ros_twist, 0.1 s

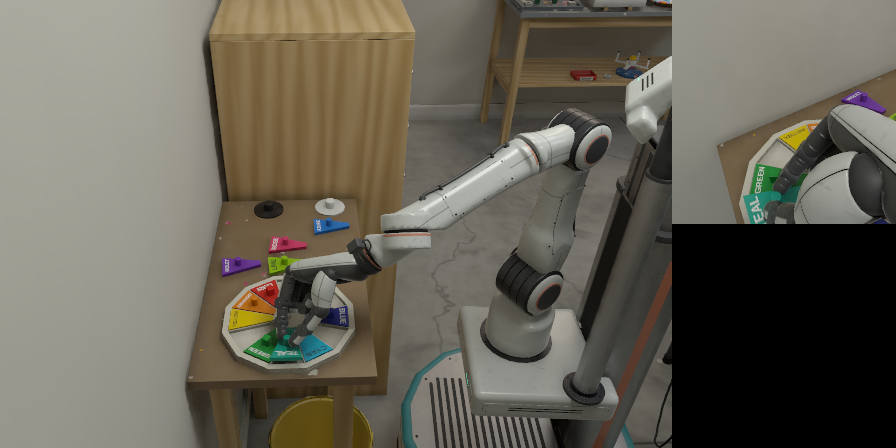R 576 269 51, 35 55 -76, 79 -61 -8, 1, tips 23 50 176, 23 82 178, 9 63 92, -14 59 83, -31 58 75. Camera 457 1069 881, 3 -81 -58, -100 -4 0

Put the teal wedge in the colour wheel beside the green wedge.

twist: {linear: {x: 0.003, y: -0.010, z: -0.022}, angular: {x: -0.05, y: 0.00, z: 0.00}}
gripper: {position: 0.000}
thumb: {thumb_x: 0.000, thumb_y: 0.000, thumb_z: 0.000}
index: {index_x: 0.000, index_y: 0.000, index_z: 0.000}
middle: {middle_x: 0.000, middle_y: 0.000, middle_z: 0.000}
ring: {ring_x: 0.000, ring_y: 0.000, ring_z: 0.000}
little: {little_x: 0.000, little_y: 0.000, little_z: 0.000}
